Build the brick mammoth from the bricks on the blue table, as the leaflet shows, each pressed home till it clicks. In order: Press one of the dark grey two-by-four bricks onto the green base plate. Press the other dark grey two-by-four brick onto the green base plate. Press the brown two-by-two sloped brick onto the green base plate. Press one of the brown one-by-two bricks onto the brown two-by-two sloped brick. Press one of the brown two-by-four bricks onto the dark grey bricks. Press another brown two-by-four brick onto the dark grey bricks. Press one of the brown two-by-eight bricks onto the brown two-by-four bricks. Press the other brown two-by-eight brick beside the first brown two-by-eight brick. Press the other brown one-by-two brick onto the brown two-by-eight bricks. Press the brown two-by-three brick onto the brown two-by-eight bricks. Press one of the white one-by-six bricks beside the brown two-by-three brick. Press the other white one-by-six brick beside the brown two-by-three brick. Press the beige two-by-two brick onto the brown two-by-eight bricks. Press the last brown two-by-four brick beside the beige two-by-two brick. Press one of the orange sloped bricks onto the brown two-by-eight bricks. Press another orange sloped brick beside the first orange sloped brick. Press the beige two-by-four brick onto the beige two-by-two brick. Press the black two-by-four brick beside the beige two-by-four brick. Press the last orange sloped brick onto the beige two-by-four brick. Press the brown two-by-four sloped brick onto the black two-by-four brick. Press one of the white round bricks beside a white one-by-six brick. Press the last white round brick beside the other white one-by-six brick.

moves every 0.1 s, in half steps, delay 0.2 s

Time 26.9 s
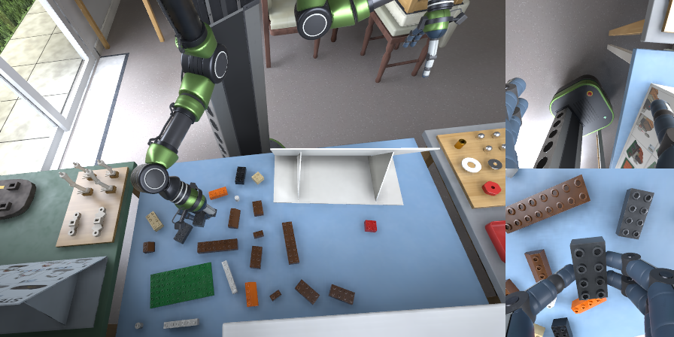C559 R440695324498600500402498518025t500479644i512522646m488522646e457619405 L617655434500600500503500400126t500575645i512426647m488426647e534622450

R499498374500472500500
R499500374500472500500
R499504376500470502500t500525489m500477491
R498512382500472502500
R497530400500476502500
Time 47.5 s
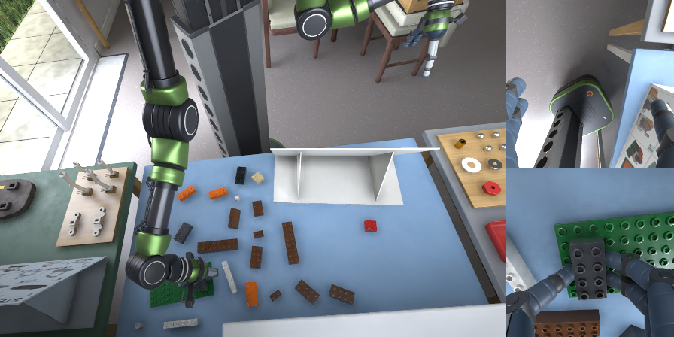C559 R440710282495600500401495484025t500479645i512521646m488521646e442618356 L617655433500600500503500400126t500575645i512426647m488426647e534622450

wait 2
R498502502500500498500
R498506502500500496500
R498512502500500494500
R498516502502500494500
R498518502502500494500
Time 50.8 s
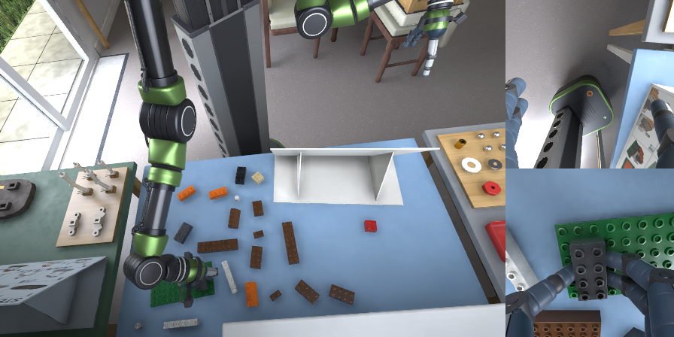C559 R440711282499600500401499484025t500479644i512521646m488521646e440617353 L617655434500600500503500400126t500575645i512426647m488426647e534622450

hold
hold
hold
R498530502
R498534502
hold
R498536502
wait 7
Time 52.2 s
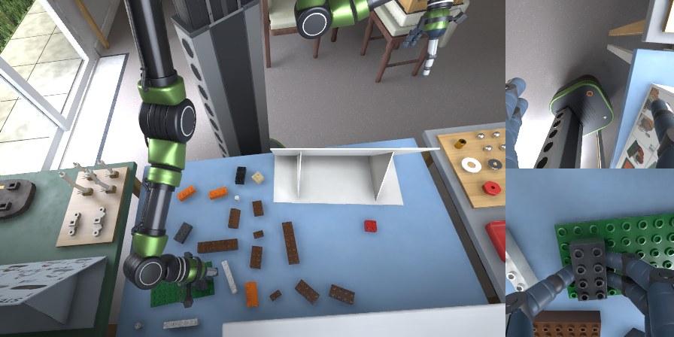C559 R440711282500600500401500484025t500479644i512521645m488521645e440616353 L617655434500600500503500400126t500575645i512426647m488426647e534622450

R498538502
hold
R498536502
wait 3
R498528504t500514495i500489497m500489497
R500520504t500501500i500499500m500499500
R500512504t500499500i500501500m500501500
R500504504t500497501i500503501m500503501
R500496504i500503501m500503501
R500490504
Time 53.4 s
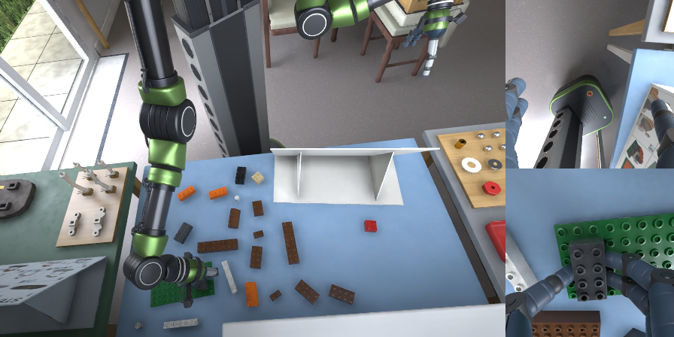C559 R440711282499600500401499484027t500478643i512521645m488521645e441617354 L617655434500600500503500400126t500575645i512426647m488426647e534622450

R498488504t500499500
hold
Ri500501500m500501500
Rt500499500i500502500m500502500
hold
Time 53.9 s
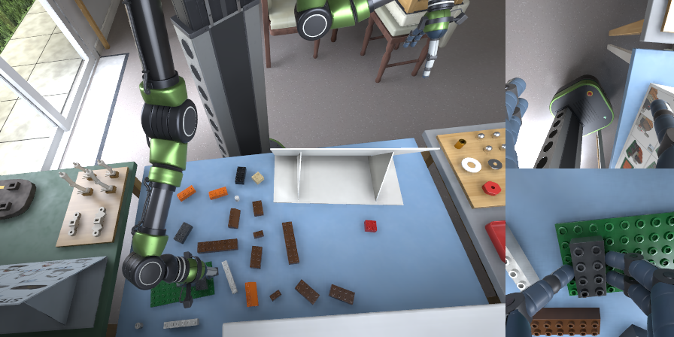C559 R440710282499600501401499484032t500475644i512524646m488524646e441617356 L617654433500600500503500400126t500575645i512426647m488426647e534622450

Rt500499501
Rt500498501i500501500
Rt500498501m500501500
Rt500503501i500496501m500496501
Ri500496501
hold
Rt500505500i500495500m500495500
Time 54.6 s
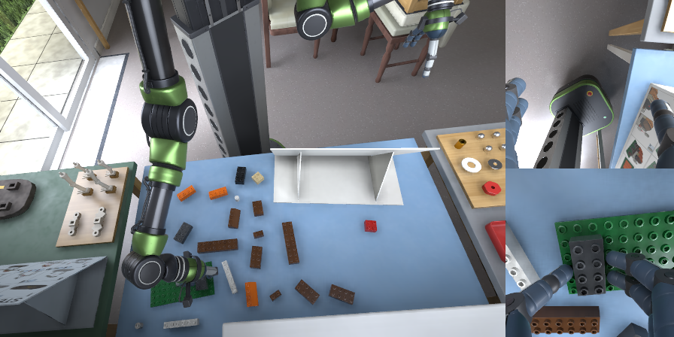C559 R440709283499600501401499484033t500474645i512525646m488525646e441617356 L617654433500600500503500400126t500575645i512426647m488426647e534622450

Rt500499500i500494500m500499500
Rt500505498i500495498m500495498
Rt500516494i500488496m500487496
Rt500527488i500481492m500480492
Rt500529487i500479492m500479492
Rm500478492
Rt500526488i500478491
hold
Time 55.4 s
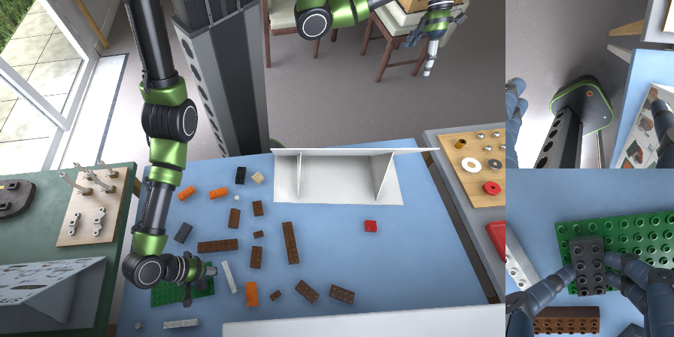C559 R440710283499600501401499484026t500478644i512521646m488521646e441617356 L617654433500600500503500400126t500575645i512426647m488426647e534622450

hold
R500502502
R500508502
R500512502
R500518502
R500520502
hold
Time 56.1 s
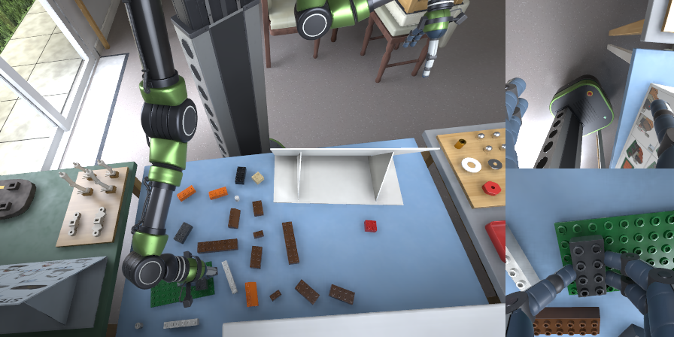C559 R440710283499600500401499484025t500479644i512521646m488521646e441617355 L617654433500600500503500400126t500575645i512426647m488426647e534622450

hold
R498516502
R498518502
hold
R500518502
hold
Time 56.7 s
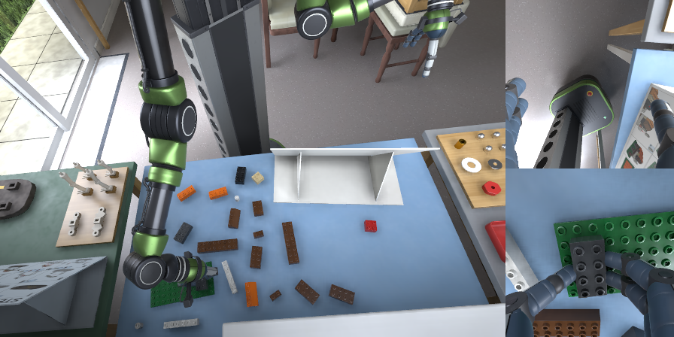C559 R440711283499600500401499484025t500479643i512521646m488521646e441617355 L617655434500600500503500400126t500575645i512426647m488426647e534622450

R500520502
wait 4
R500522502500500502500
R500522502500500504500
R500524502500500506500
R500524502500500506500
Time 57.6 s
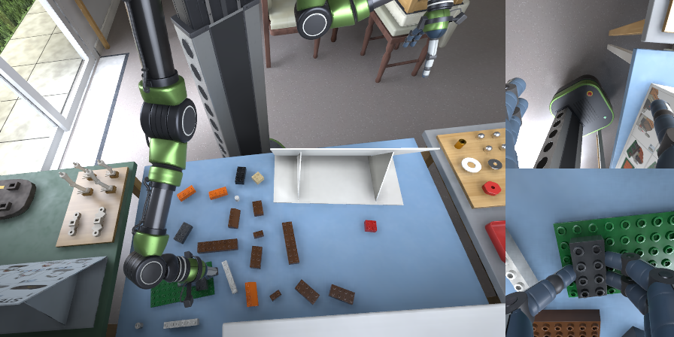C559 R440711283498600500401498484025t500479643i512521646m488521646e441617354 L617655434500600500503500400126t500575645i512426647m488426647e534622450

hold
hold
hold
hold
hold
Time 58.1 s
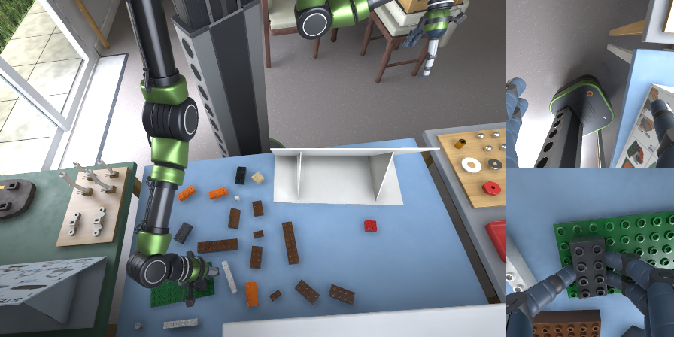C559 R440711283495600500401495484025t500479643i512521646m488521646e442617355 L618655434500600500503500400126t500575645i512426647m488426647e534622450

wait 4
R498518502500500500500t500513496i500489497m500488497
R496512502500500498500t500501500i500499500m500499500
R498506502500500496500t500499500i500501500m500501500
R498500500502500496500t500497500i500502500m500503500
R498494498502500494500i500502500m500502500
R498490498
R498490498500500496500
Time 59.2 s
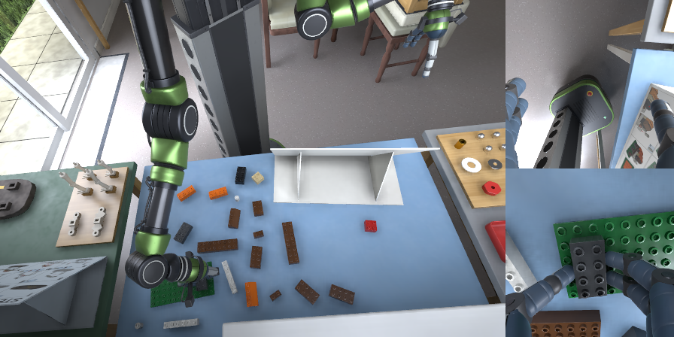C559 R440711283497600500401497484029t500477643i512523646m488523646e441617356 L617655433500600500503500400126t500575645i512426647m488426647e534622450

hold
hold
hold
hold
Rt500500503i500497501m500497501
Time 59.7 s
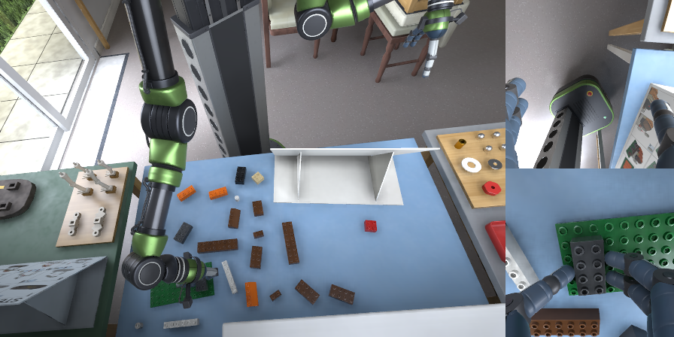C559 R440710282499600500401499484032t500475643i512524646m488524646e441617355 L617654433500600500503500400126t500575645i512426647m488426647e534622450

Ri500496501m500496501
Rt500501502
Rt500504500i500498500m500498500
Rt500506498i500495498m500495498
Rt500516494i500487495m500487495
Rt500526489i500479492m500479492
Rt500527487i500478491m500478491
Rm500478491
Ri500478491
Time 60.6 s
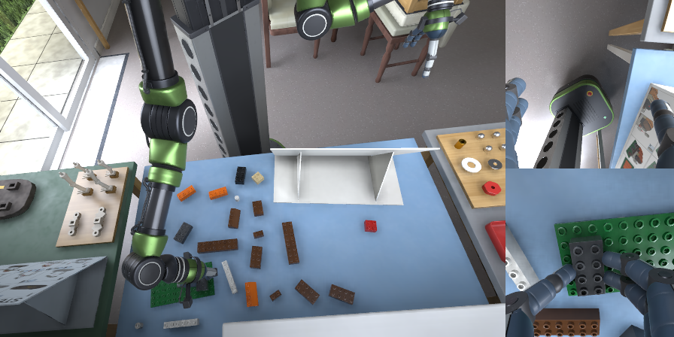C559 R440710282499600500401499484026t500478645i512520646m488520646e441617355 L617654433500600500503500400126t500575645i512426647m488426647e534622450

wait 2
R500502502
R500508502
R500512502
R500516502
R500520502
R500520502
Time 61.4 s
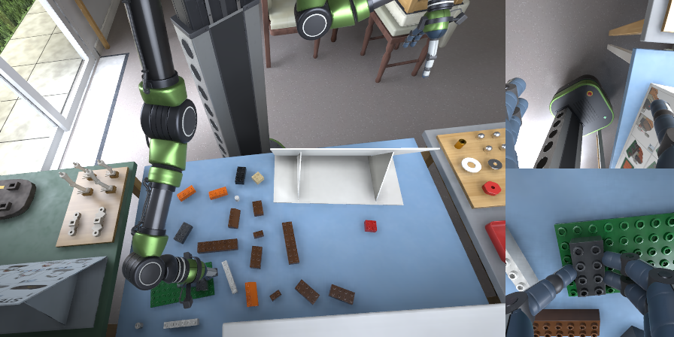C559 R440710282499600500401499484025t500478644i512520646m488520646e441617355 L617654433500600500503500400126t500575645i512426647m488426647e534622450

R500522502
hold
hold
R498522502
hold
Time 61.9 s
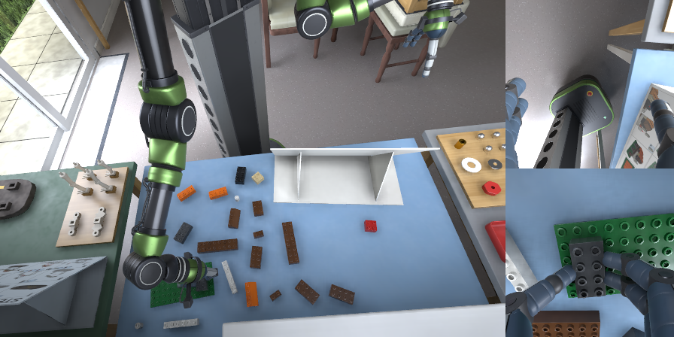C559 R440711282499600500401499484025t500478643i512520645m488520645e441617354 L617655434500600500503500400126t500575645i512426647m488426647e534622450

hold
R500524502
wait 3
R500512502t500520492i500484495m500484495
R498498502t500507498i500494499m500494499
R498478502t500499500i500501500m500501500
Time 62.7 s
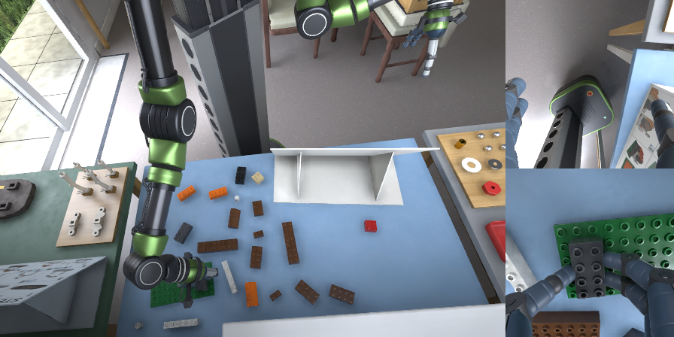C559 R440711282499600499401499484025t500478643i512520645m488520645e441617354 L617655434500600500503500400126t500575645i512426647m488426647e534622450

R496456504t500498500i500502500m500502500
R495426510500504498500t500498500i500503500m500503500
R491406522500508498500t500497500i500503500m500503500
R480414545500520498500t500489501i500511501m500511501
R467434566502532500500t500491501i500511501m500511501
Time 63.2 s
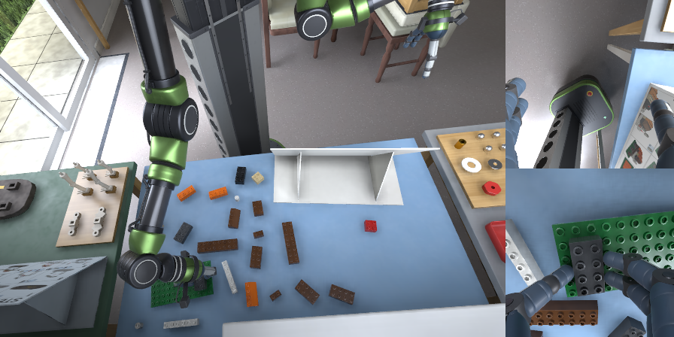C559 R440704282499600500401499485031t500474644i512523645m488523645e441618358 L617654433500600500503500400126t500575645i512426647m488426647e534622450

R456462582502540500500t500493501
R453482589502544500500t500497501i500505500m500505500
R451496593500546500500
R451502595500548500500
R451504597500548500500
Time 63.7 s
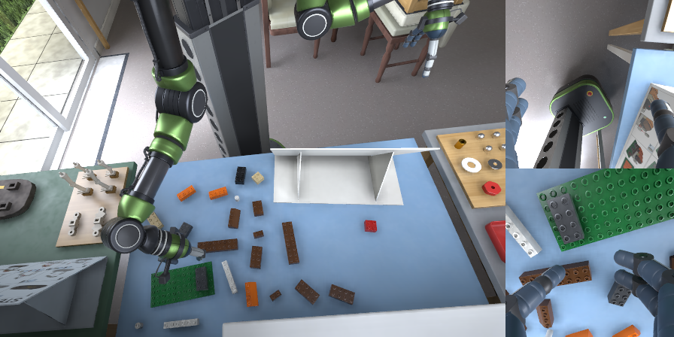C559 R433694296500600501400500507053t500465645i512534646m488534646e444621374 L617654433500600500503500400126t500575645i512426647m488426647e534622450

R451510597502546500500
R456524584502540500500
R466538568502534500500
R476544545500524502500
R485544527500514502500
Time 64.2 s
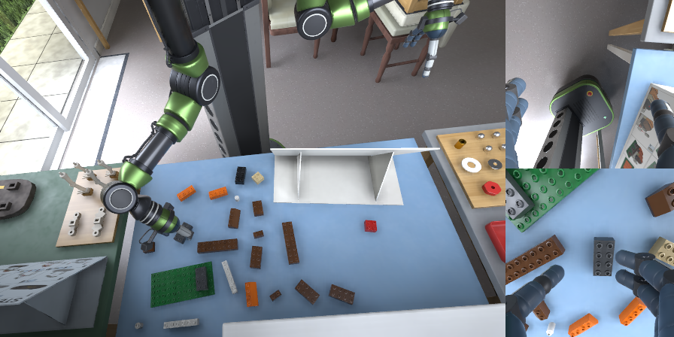C559 R423696313501600501407501537054t500464645i512535646m488535646e451622389 L617654433500600500503500400126t500575645i512426647m488426647e534622450

R493536514
R496528508
R498518504500502500500
hold
hold
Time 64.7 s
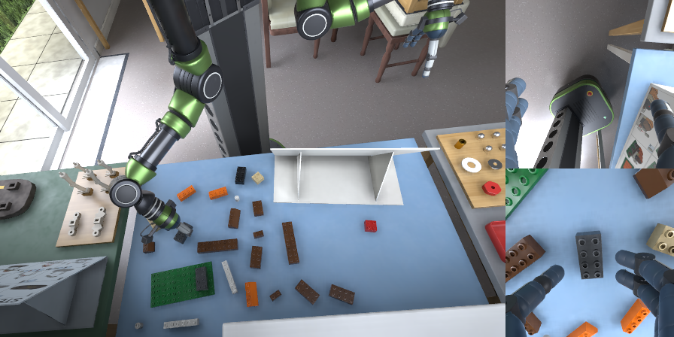C559 R421703318501600501410500545054t500464645i512535646m488535646e453621392 L617654433500600500503500400126t500575645i512426647m488426647e534622450

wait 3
R498500502
R498504504
R498508504
R498512504498500502500
R498514504
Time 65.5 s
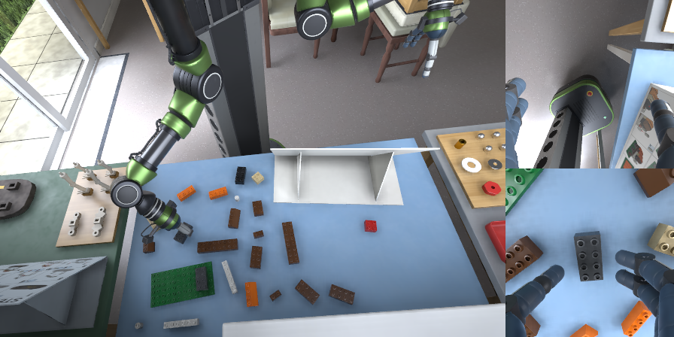C559 R421704318501600501411500545054t500464645i512535646m488535646e453621391 L617654433500600500503500400126t500575645i512426647m488426647e534622450

R498514504
R498514502
R498514500
R500514500
R500516500
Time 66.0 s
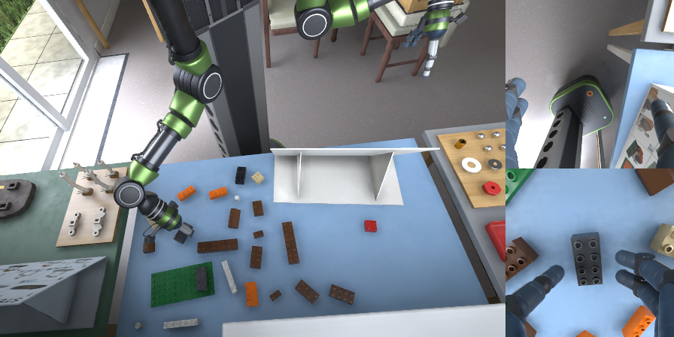C559 R421707319500600500411500545054t500464645i512535646m488535646e453621391 L617654433500600500503500400126t500575645i512426647m488426647e534622450

R500516500
R500516500
R500514502
hold
hold
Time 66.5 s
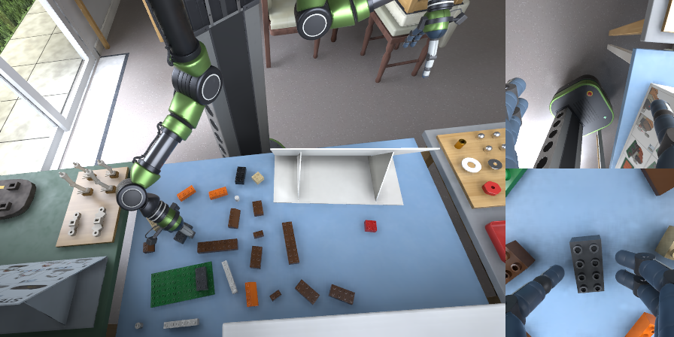C559 R421710318500600500411500545054t500464645i512535646m488535646e453622390 L617654433500600500503500400126t500575645i512426647m488426647e534622450

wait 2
R498500500t500504500i500496500m500496500
Rt500505500i500495500m500495500
Rt500505500
Rt500505500i500495500m500495500
Rt500505500i500495500m500495500
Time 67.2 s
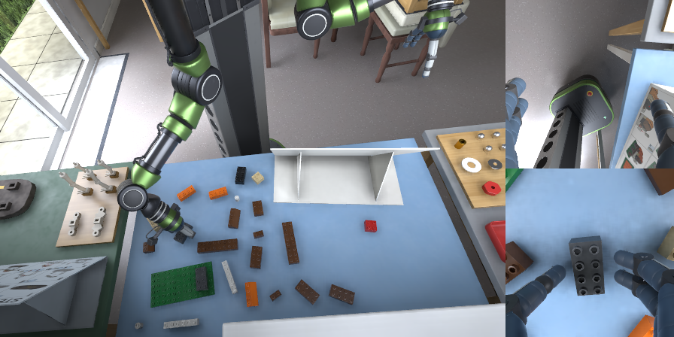C559 R421711318500600500411500545049t500467646i512533646m488532646e452622390 L617655433500600500503500400126t500575645i512426647m488426647e534622450

Rt500505500
Rt500505500i500496500m500496500
Rt500505500i500496500m500496500
Rt500505500i500496500m500496500
Rt500505500i500496500m500496500
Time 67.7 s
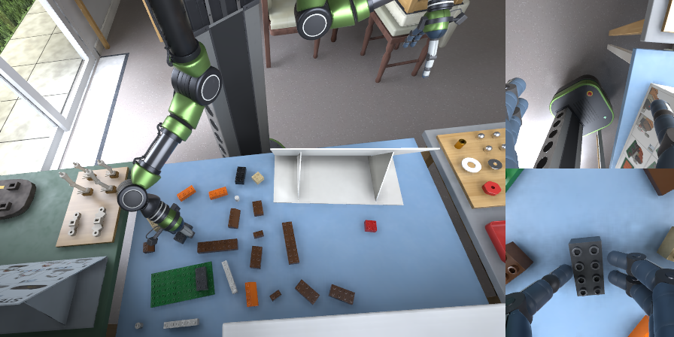C559 R421711318500600500411500545037t500473646i512527646m488527646e452622390 L617655433500600500503500400126t500575645i512426647m488426647e534622450

Rt500501500i500496500m500496500
Rt500506498i500496499m500496499
Rt500516493i500488496m500488496
Rt500526488i500481493m500481493
Rt500527487i500479492m500479492
Ri500478492m500478492
